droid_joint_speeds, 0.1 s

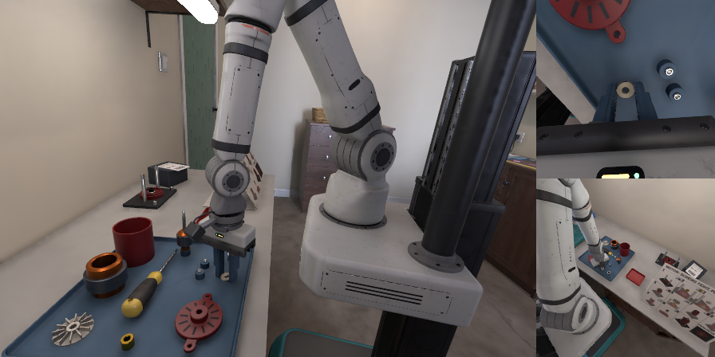R joints -36 30 141 -2 8 -39, 323 193 796, 0 0 -100, 98 -22 0, 23. Torso joints 484. Base. Camera 156 613 1164, 19 -93 -31, -97 -22 6

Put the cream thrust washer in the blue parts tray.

[0.00, 0.00, 0.00, 0.00, 0.00, 0.00, 0.65, 0.000, 0.000, 0.000, 0.00]
